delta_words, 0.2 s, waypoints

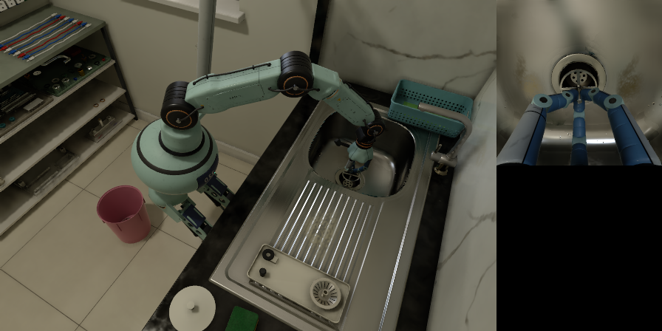R 413 1011 818, 0 100 0, 85 0 53, 0, tips 0 -10 146, 9 5 147, -3 2 145. Base. Camera 1714, -1 77 64, 100 1 0

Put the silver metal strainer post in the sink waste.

R right 0 tipaway 0t501515491i483483485m506497497 B500500500
